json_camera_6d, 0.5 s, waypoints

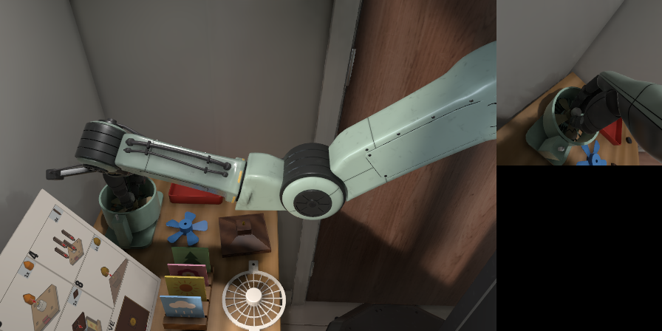R -271 67 832, 1 76 65, -15 -64 75, 16, tips 19 36 149, 31 72 151, 8 71 150, -14 49 79. Base. Camera 1426, 0 -76 -65
{"arm": {"position": [-0.271, 0.067, 0.832], "rotation": [-0.989, 0.104, -0.109, -0.151, -0.643, 0.751], "gripper": 0.016, "thumb": [0.019, 0.036, 0.149], "index": [0.031, 0.072, 0.151], "middle": [0.008, 0.071, 0.150], "ring": [-0.014, 0.049, 0.079]}, "base": [0.000, 0.000, 0.000]}

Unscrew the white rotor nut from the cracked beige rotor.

{"arm": {"position": [-0.270, 0.067, 0.831], "rotation": [-0.953, 0.203, -0.224, -0.303, -0.621, 0.723], "gripper": 0.000, "thumb": [0.019, 0.043, 0.147], "index": [0.031, 0.067, 0.149], "middle": [0.008, 0.068, 0.149], "ring": [-0.014, 0.050, 0.073]}, "base": [0.000, 0.000, 0.001]}
